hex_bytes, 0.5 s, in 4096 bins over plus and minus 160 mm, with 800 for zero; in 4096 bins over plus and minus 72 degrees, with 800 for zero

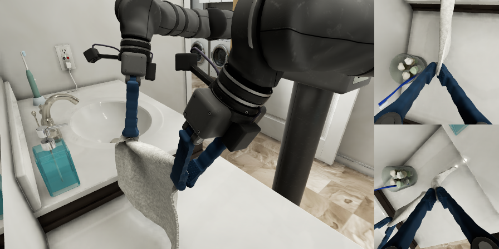R -132 242 428, -12 93 -36, -20 33 92, 3. L -12 244 274, -42 90 15, 76 26 60, 2. Camera 1301, -1 47 88, 100 3 0

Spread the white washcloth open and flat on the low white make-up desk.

800800800800800800FFF800800800800800800FFF
